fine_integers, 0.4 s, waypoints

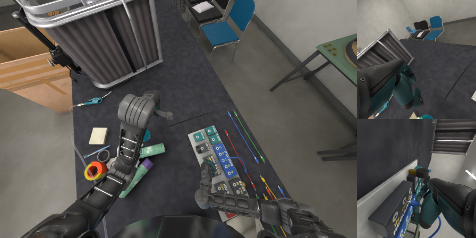R 220 -223 79, 35 -77 -53, 91 41 0, 2, tips 18 34 106, 20 57 108, 6 45 63, -11 44 55. L 451 91 419, 0 0 -100, -100 0 0, 11, tips 18 -28 106, 18 -65 107, 6 -43 75, -10 -41 66. Base. Head 0 69. Camera 216 0 895, 36 0 -93, 0 -100 0
22025,-22254,7930,11985,18514,-6651,231,1771,3389,10616,1954,5731,10837,632,4510,6263,-1076,4377,5487,45055,9110,41915,-22207,22220,13,1081,1754,-2843,10627,1763,-6535,10738,624,-4314,7458,-1009,-4077,6578,0,0,0,4,11998

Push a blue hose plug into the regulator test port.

21707,-21724,7447,11984,18518,-6644,0,1869,4137,10266,2071,4900,10366,634,4513,6257,-1074,4381,5480,45042,9083,41910,-22210,22222,11,1134,1717,-2778,10644,1760,-6539,10732,622,-4316,7471,-1007,-4077,6588,-2,6,-3,5,11996
